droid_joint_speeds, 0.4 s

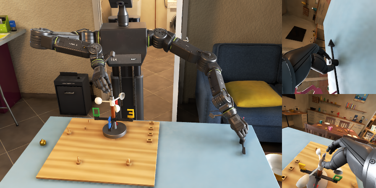R joints 111 45 -108 129 46 -64 122, 508 -62 251, 23 44 -87, 96 -25 13, 33, tips 13 17 104, 19 62 105, 5 62 105, -9 34 56, -18 33 50. L joints 56 58 -70 63 31 -41 31, 615 553 27, 4 47 -88, -98 -13 -11, 7, tips 12 -27 104, 13 -55 105, 5 -37 53, -8 -36 47, -18 -35 43. Torso joints 721. Base. Camera 1603 70 797, -88 1 -47, 3 100 -2

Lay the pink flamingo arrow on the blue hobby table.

[-0.04, -0.03, -0.03, 0.00, -0.07, 0.00, 0.05, 0.60, 0.000, 0.000, 0.000, 0.000, 0.000, 0.000, 0.000, 0.000, 0.000, 0.000, 0.000, 0.000, 0.000, 0.000, 0.000, 0.00, 0.00, 0.00, 0.00, 0.00, 0.00, 0.00, 1.00, 0.001, 0.005, 0.002, 0.000, -0.007, 0.003, 0.000, 0.000, 0.000, 0.000, 0.000, 0.000, 0.000, 0.000, 0.000, 0.001, 0.000, 0.000, 0.000]
